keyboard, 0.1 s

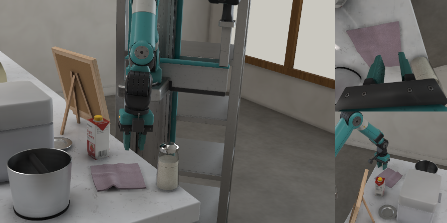R -76 509 1187, -5 100 -1, 97 6 23, 32. Camera 1524, 2 32 95, 100 -5 0

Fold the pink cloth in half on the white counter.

> d6 f18 s5
